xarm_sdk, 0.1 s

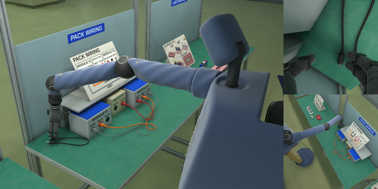R 1080 -245 49, 14 -3 -99, -43 90 -9, 79, tips 0 -52 176, 15 50 178, -15 51 178. Base. Camera -50 917 1124, 38 -80 -47, -90 -43 1
arm.set_servo_cartesian([1080.3, -244.7, 49.0, -174.9, 6.7, -154.0])
arm.set_gripper_position(443)
arm.move_thumb(0.0, -51.6, 176.3)
arm.move_index(15.2, 50.1, 177.8)
arm.move_middle(-15.2, 50.5, 178.2)
base.move(0.0, 0.0, 0.0)

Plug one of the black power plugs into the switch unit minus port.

arm.set_servo_cartesian([1076.6, -234.8, 38.0, -174.1, 7.1, -153.7])
arm.set_gripper_position(445)
arm.move_thumb(0.0, -51.7, 176.3)
arm.move_index(15.2, 50.0, 177.9)
arm.move_middle(-15.2, 50.2, 178.3)
base.move(0.1, 0.0, 0.0)
